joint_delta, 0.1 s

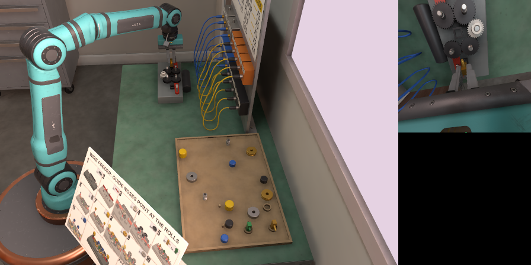R joints -18 8 94 0 79 -53, 702 203 93, 0 0 -100, -94 34 0, 11. Base. Camera 192 -1101 1018, 32 63 -71, 90 -44 2

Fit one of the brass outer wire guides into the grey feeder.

R499500511500488499489 B500500500
